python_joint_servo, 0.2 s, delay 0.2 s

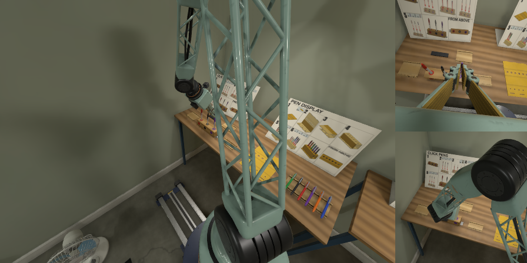R joints 18 21 132 -72 38 136, 534 -374 197, 0 -61 -79, -100 0 0, 4. Torso joints 7. Camera 45 157 684, 58 -47 -67, -63 -78 0
arm.servo_j([0.318, 0.375, 2.300, -1.265, 0.660, 2.366])
arm.gripper.move(0.004)
torso.move(0.007)

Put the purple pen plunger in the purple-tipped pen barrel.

arm.servo_j([0.319, 0.377, 2.302, -1.269, 0.658, 2.371])
arm.gripper.move(0.000)
